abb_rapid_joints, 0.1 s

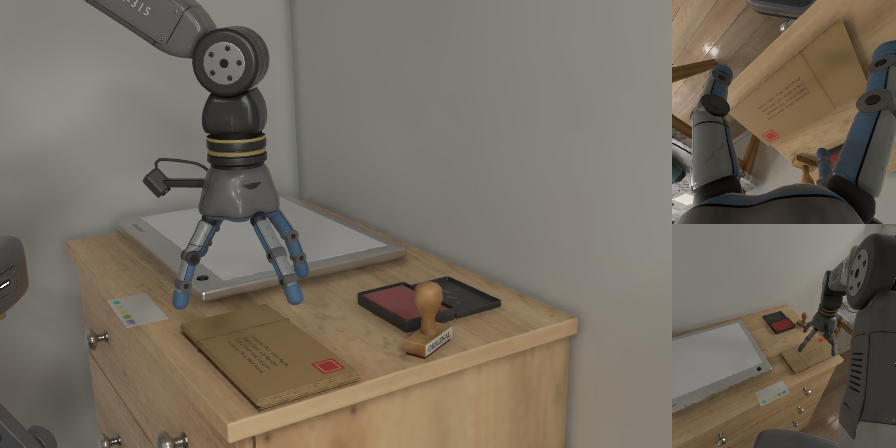R joints -9 39 86 -1 56 -43, 453 68 93, -1 -1 -100, 61 79 -2, 126, tips 0 -73 123, 96 0 108, 0 72 123, -96 0 108. Torso joints 246. Camera 765 -675 385, -26 92 -28, 96 26 -3
MoveAbsJ [-9.1,38.8,85.9,-0.6,56.0,-42.6], vmax, fine, tool0;
g_MoveTo 126.1;
Set_thumb [0.0,-72.6,123.2];
Set_index [96.1,0.0,108.4];
Set_middle [0.0,72.4,123.3];
Set_ring [-96.0,0.0,108.4];
Set_torso [245.7];

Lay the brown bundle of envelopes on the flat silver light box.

MoveAbsJ [-10.7,44.2,84.0,-0.6,52.0,-34.9], vmax, fine, tool0;
Set_thumb [0.0,-72.5,123.2];
Set_index [95.4,0.0,109.1];
Set_ring [-95.4,0.0,109.1];
